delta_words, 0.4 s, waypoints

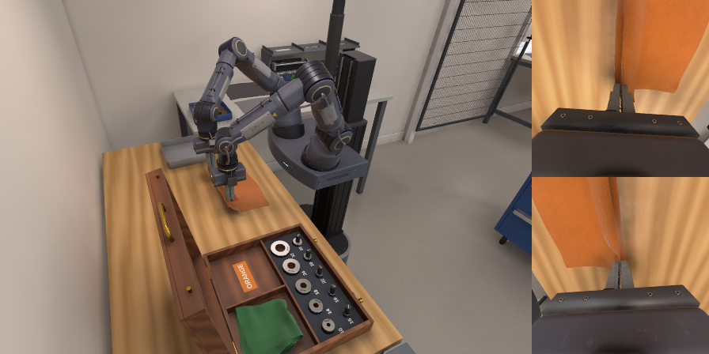R -201 692 1001, 0 100 0, -91 0 -41, 2. L -112 705 825, 0 100 0, 91 0 41, 2. Base. Camera 772, 1 60 80, 100 -2 0

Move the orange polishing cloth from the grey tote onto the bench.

R right 59 down 20 away 27 close 1 L right 49 down 13 away 23 tipaway 0 close 2 B500500500
